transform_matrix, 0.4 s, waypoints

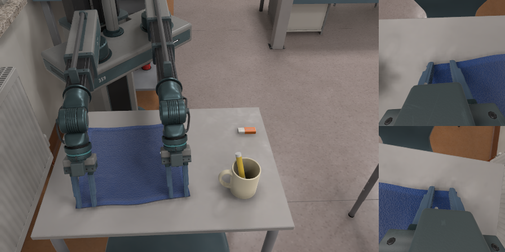R 531 -550 778, 34 -29 -89, -65 -76 0, 29. L 693 -351 777, 34 -29 -89, -64 -76 0, 32. Camera 1097 -739 1565, -50 53 -69, 73 68 0
right matrix: 0.678 -0.649 0.345 0.531 -0.578 -0.761 -0.294 -0.550 0.453 0.000 -0.891 0.778; gripper: 0.029
left matrix: 0.683 -0.644 0.343 0.693 -0.577 -0.765 -0.287 -0.351 0.447 -0.002 -0.894 0.777; gripper: 0.032

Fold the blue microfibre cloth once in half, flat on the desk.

right matrix: 0.681 -0.649 0.340 0.531 -0.581 -0.761 -0.288 -0.549 0.445 -0.002 -0.895 0.776; gripper: 0.021
left matrix: 0.687 -0.644 0.338 0.692 -0.579 -0.765 -0.281 -0.352 0.439 -0.003 -0.898 0.775; gripper: 0.019
